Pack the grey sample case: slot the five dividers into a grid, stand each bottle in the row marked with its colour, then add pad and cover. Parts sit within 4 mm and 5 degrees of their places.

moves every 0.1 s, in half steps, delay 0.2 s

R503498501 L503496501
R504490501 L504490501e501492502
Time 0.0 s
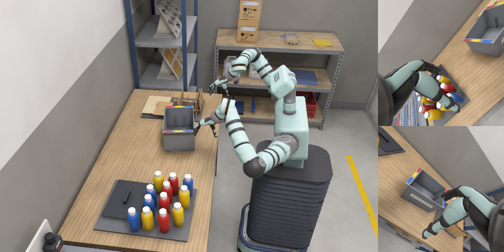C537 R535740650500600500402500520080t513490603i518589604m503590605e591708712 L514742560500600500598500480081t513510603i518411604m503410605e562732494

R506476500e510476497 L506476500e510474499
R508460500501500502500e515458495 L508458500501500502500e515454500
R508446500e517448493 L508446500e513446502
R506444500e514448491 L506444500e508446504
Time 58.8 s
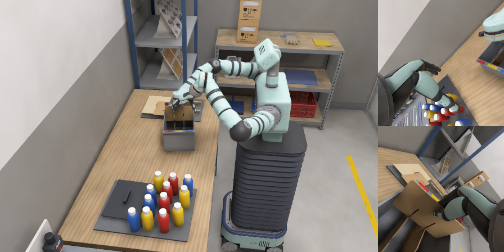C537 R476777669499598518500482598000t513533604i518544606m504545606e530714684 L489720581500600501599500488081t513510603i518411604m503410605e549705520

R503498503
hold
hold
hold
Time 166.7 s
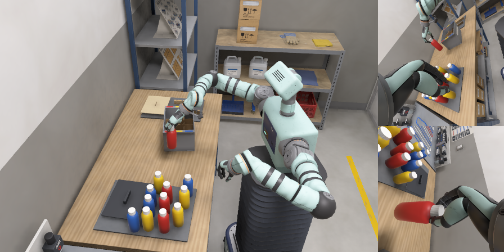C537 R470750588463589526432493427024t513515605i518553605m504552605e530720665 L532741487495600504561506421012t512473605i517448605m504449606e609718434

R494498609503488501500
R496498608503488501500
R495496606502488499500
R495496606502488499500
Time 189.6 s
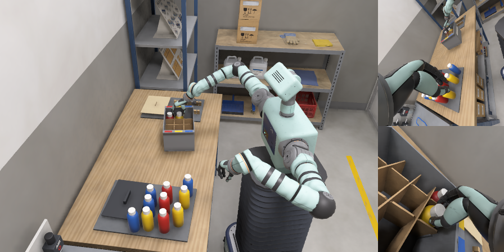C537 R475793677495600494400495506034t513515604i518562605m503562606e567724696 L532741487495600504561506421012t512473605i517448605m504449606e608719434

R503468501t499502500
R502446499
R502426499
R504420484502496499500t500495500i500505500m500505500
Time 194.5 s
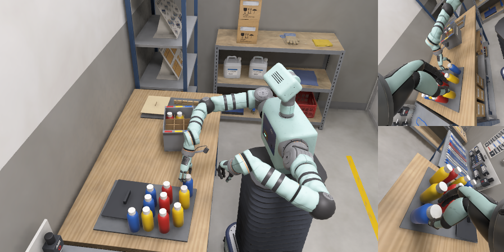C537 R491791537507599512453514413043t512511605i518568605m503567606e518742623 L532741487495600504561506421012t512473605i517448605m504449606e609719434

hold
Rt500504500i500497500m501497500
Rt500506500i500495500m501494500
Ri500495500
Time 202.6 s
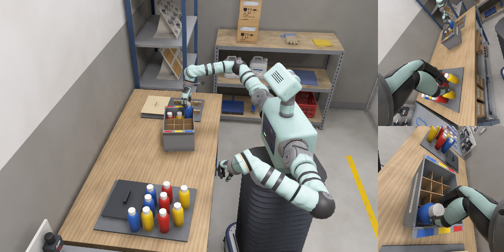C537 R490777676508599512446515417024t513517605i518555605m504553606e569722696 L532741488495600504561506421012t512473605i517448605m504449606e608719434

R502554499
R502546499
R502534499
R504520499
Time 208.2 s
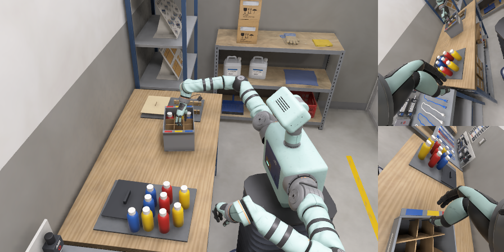C537 R484769623507599511445513417033t513516605i517562605m504563606e564719643 L526741435495600504561506421012t512473605i517448605m504449606e602719381

R495496456499516503500
R491496431497524505500
R488496414495530506500
R485496404495534504500
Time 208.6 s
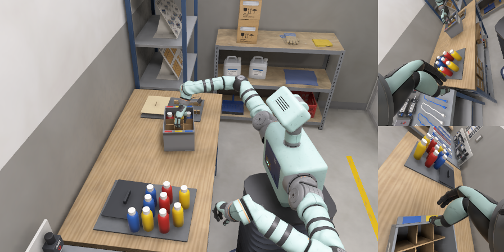C537 R482770615507599509436511424033t513516605i517562605m504563606e564719643 L526741435495600503561506421012t512473605i517448605m504449606e602719381

R485496402495534506500
R485496404494534506500
R485496404494536506500
R487498404495536506500
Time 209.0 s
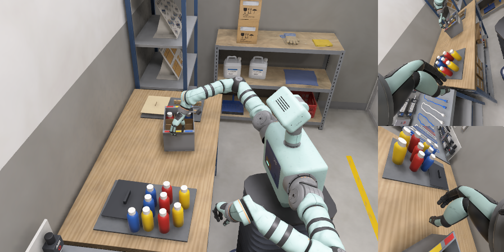C537 R478769591505600503417506445033t513516605i517562605m504563606e558721641 L526741434495600503561506421012t512473605i517448605m504449606e602719381

R486498402495534506500
R485498402494534506500
R485496404494536506500
R487496404494536506500
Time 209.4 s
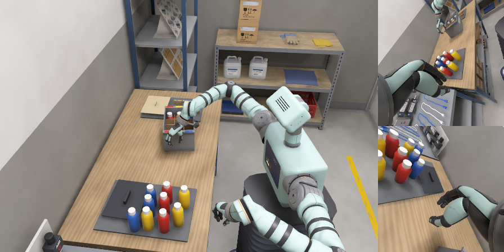C537 R474770569502600499405501469033t513516605i517562605m504563606e545726635 L526741434495600503561506421012t512473605i517448605m504449606e602719381

R487496404494536506500
R485496404495536506500
R485498404495534506500
R487500404495534506500
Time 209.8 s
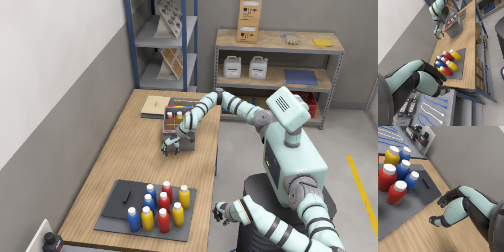C537 R470769548497600496400497495033t513516605i517562605m504563606e529729621 L526741434495600503561506421012t512473605i517448605m504449606e602719381

R488508405494534506500t500498500i500503500m500502500
R490530419495530506500t500495500i500506500m500505500
R491552438497524503500
R496554466497514503500
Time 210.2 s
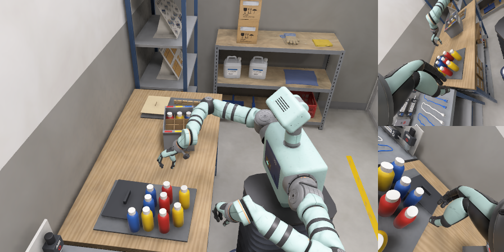C537 R467773530493600494402494516037t513515605i517564605m504565606e517731601 L526741434495600504561506421012t512473605i517448605m504449606e602719381

R501544489
R503524501498502501500
hold
hold
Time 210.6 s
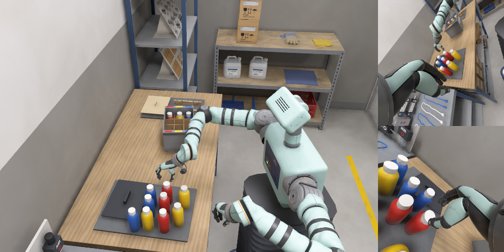C537 R466782525491599493403493523043t513512605i517567605m504568606e514737595 L526741434495600504561506421012t512473605i517448605m504449606e602719381

hold
hold
hold
R502498506
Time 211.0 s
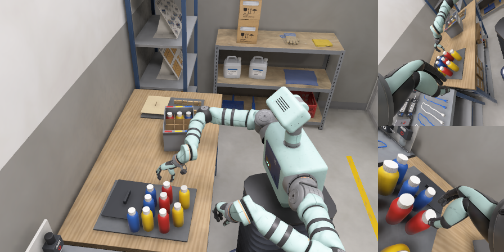C537 R466782525491599493403493523043t513512605i517567605m504568606e514737595 L526741434495600504561506421012t512473605i517448605m504449606e602719381

hold
R502496506
R501496504
hold
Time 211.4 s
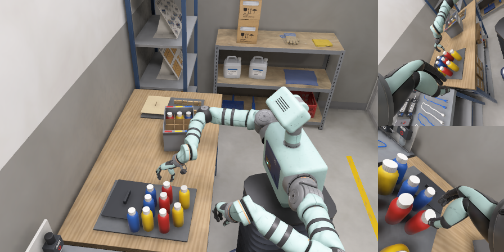C537 R466782526491599493403493523043t513512605i517567605m504568606e515737595 L526741434495600504561506421012t512473605i517448605m504449606e602719381

hold
R503510501
R503522501e499508496
R501530502
R501530504
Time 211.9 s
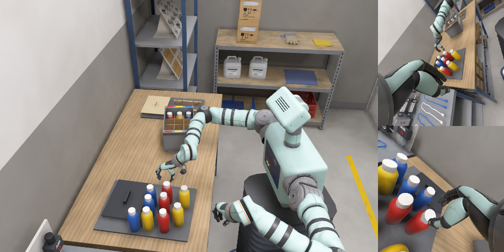C537 R466784526491599493403493523043t513512605i517567605m504568606e515738595 L526741434495600504561506421012t512473605i517448605m504449606e602719381

R503528503
R503524503
R503514501
hold
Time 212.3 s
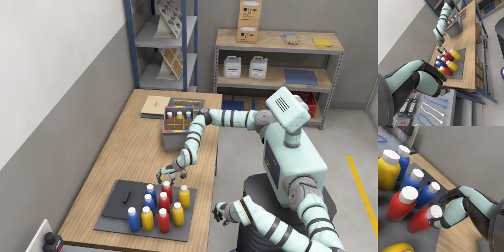C537 R466791526491599493403493523043t513512605i517567605m504568606e515741595 L526741434495600504561506421012t512473605i517448605m504449606e602719381

hold
Rt500504500i500497500m500497500
Rt500506500i500495500m500494500
R501496504t500506500i500495500
Rt500502500i500495500m500494500
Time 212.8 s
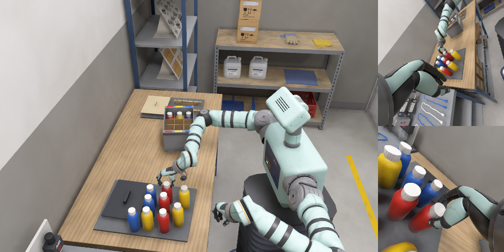C537 R466793525491599493403493523038t513514605i517565605m504565606e515742595 L526741434495600504561506421012t512473605i517448605m504449606e602719381

Rt500499500i500495500m500494500
Ri500495500m500494500
Ri500495500m500494500
Ri500494500m500494500
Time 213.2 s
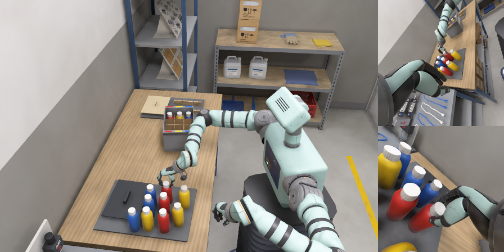C537 R466792526491599493403493523031t513515605i517560605m504558606e515742595 L526741434495600504561506421012t512473605i517448605m504449606e602719381

Ri500494500m500494500
Rt500502500i500498500m500498499
Rt500510499i500497499m500498499
Rt501516497i500494498m500497498
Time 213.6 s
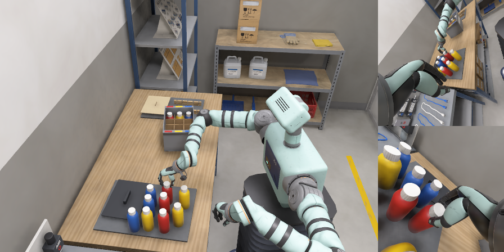C537 R466792526491599493403493523028t513513605i517554606m504553606e515742595 L526741434495600504561506421012t512473605i517448605m504449606e602719381

Rt501520495i500490496m500494497
Rt501518496
Rt501518496i499488496m500492497
hold
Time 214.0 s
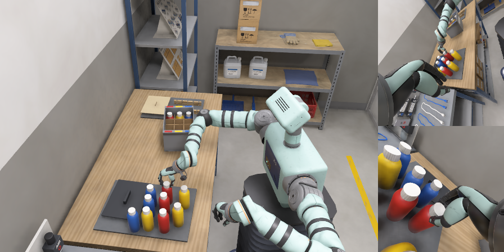C537 R466793526491599493403493523025t513516604i518554605m504553605e515742595 L526741434495600504561506421012t512473605i517448605m504449606e602719381

hold
R503480501
R503460501
R503438501
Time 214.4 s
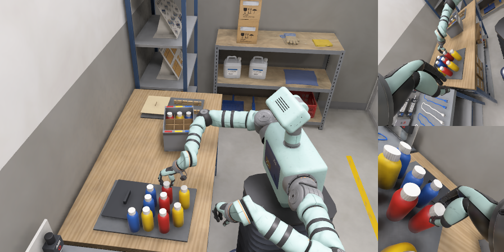C537 R466790526491599493403493523025t513516605i517554605m503553605e515741595 L525741434495600504561506421012t512473605i517448605m504449606e602719381

R503418501
R503402503
R502394506500502500500
R500392515500504500500
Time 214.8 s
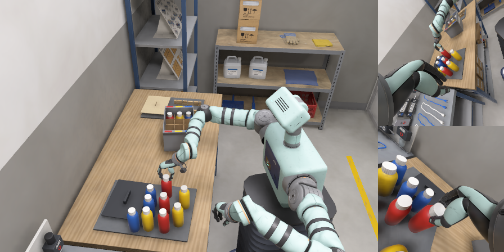C537 R466772526491599493403493523025t513516605i517554605m503553605e514732596 L525741434495600504561506421012t512473605i517448605m504449606e602719381

R501398529500508500500
R503416556501516502500
R502438581501524504500
R501462598503530503500
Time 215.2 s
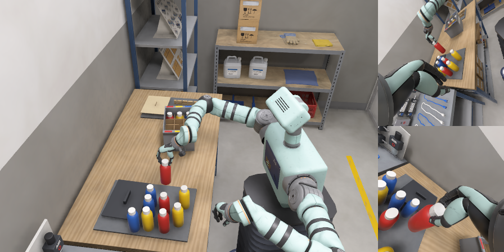C537 R466755532490599494405492530025t513516605i517554605m503553605e517719599 L525741434495600504561506421012t512473605i517448605m504449606e602719381

R501482606503532503500
R500494609503532503500
R501498606503532501500
R501500606503532501500
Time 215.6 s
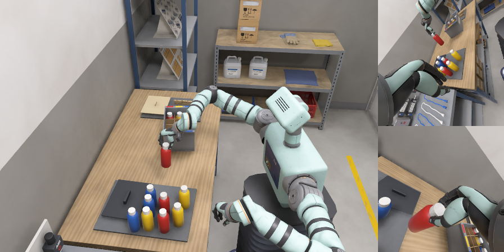C537 R465750557486599498416489553025t513516605i517554605m503553605e524714611 L526741434495600504561506421012t512473605i517448605m504449606e602719381

R501498606503532503500
R502498608503534503500
R501498606503532503500
R499496607503532503500
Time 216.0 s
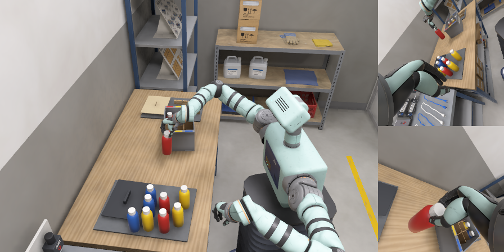C537 R465750580484599503431487572025t513516605i517554605m503553605e532713622 L526741434495600504561506421012t512473605i517448605m504449606e602719381

R501496606503532503500
R501498606503532503500t500519496
R501496604504532505500
R501496604504532505500
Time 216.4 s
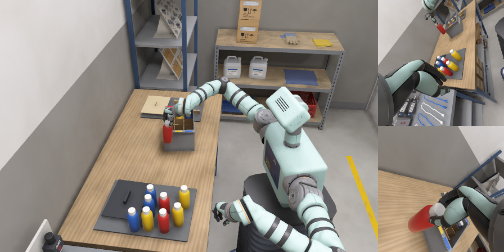C537 R465750604483598509451484586025t513516605i517554605m503553605e540713629 L526741434495600504561506421012t512473605i517448605m504449606e602719381

R501496604503532503500
R503496604503532503500
R503496604503532503500
R501496604504532505500
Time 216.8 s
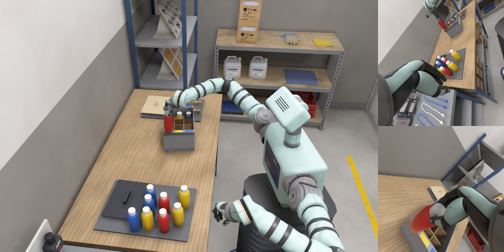C537 R465750624483598514470482594025t512516605i517554605m503553605e545713633 L526741434495600504561506421012t512473605i517448605m504449606e602719381

R500496602504532505500
R500496601503530503500
R500494594503528503500
R502494575503522503500
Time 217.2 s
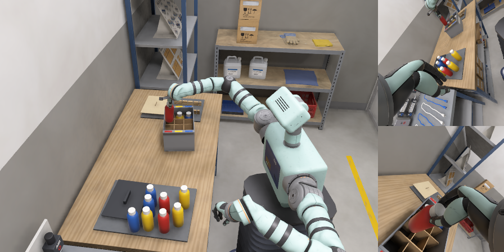C537 R465750650485597519497480598025t512516605i517554605m503553605e546715634 L525741435495600504561506421012t512473605i517448605m504449606e602719381

R503496549503516503500
R501494523501508504500
R502494506
hold
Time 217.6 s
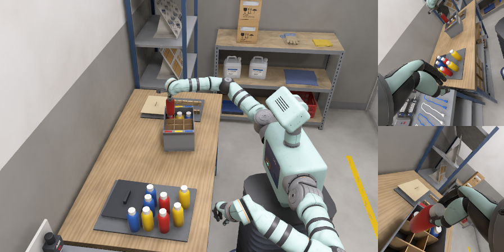C537 R465750660486597521507479598025t512516605i517554605m503553605e544716633 L525741435495600503561506421012t512473605i517448605m504449606e602719381

hold
hold
hold
R503494495
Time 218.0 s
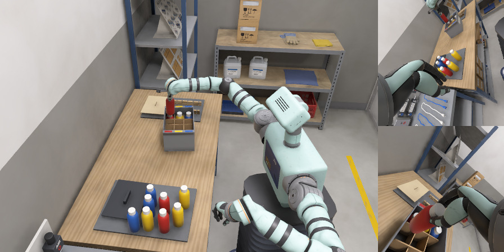C537 R465750660485597522507479598025t512516605i517554605m503553605e545716633 L526741435495600503561506421012t512473605i517448605m504449606e602719381

hold
Rt503519496i500489497
hold
hold
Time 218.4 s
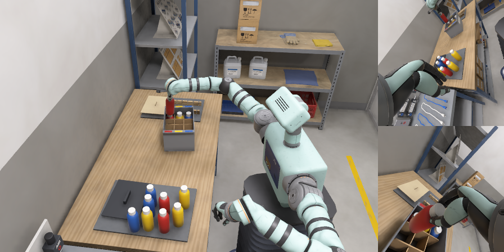C537 R465750659485597522507479598025t512516605i517554605m503553605e545716633 L525741435495600503561506421012t512473605i517448605m504449606e602719381

R503504497
R501516496
R501528497
R502534499
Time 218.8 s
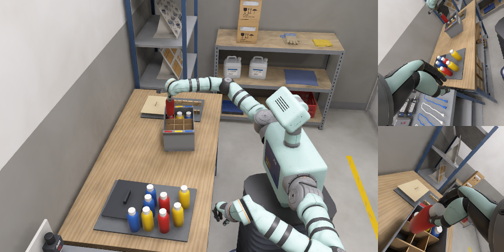C537 R464752659485597522507479598025t513516605i518554606m503553605e544717633 L526741435495600503561506421012t512473605i517448605m504449606e602719381

R497534499
R493532498
R491528499
R493522498
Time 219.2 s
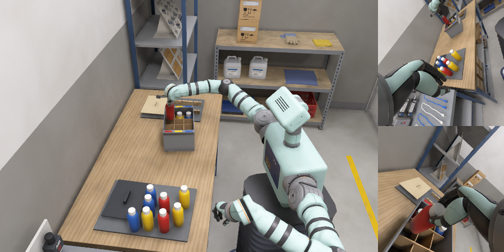C537 R463762659486597522507479598025t513516605i518554606m503553605e543720633 L526741435495600503561506421012t512473605i517448605m504449606e602719381

R497514497
R503508495
R505504490
R504500486
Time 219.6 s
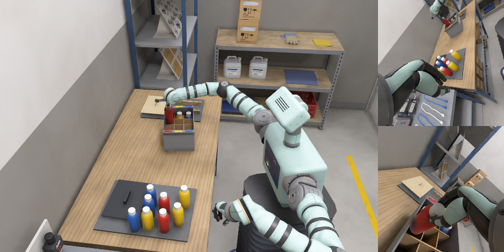C537 R462766658485597522507479598025t513516605i518554606m503553605e542722632 L525741435495600503561506421012t512473605i517448605m504449606e602719381

R503502489
R503506495
R503518510493500498500
R503530522484500495500
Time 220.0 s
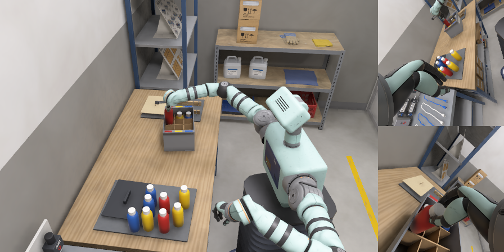C537 R462768657486597521507480598025t513516605i518554606m503553605e541722632 L526741435495600503561506421012t512473605i517448605m504449606e602719381

R502540527482500495500
R501548525484500496500
R501554516489500497500
R502556508493500498500
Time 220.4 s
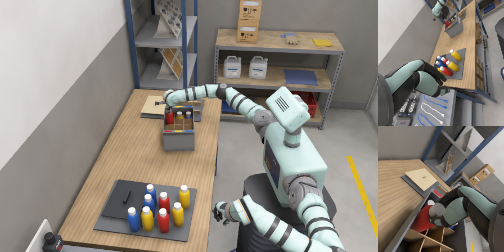C537 R462777661489599510506491599025t513516605i518554606m503553605e540726632 L525741435495600503561506421012t512473605i517448605m504449606e602719381

R503552503
R504546501e492518494
R504532499e492512494
R504518499e494508495
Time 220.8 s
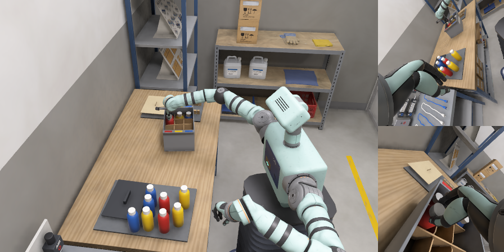C537 R462791663491599507506494600025t513516605i518554606m503553605e538732631 L525741435495600503561506421012t512473605i517448605m504449606e602719381

R503508497
hold
hold
hold
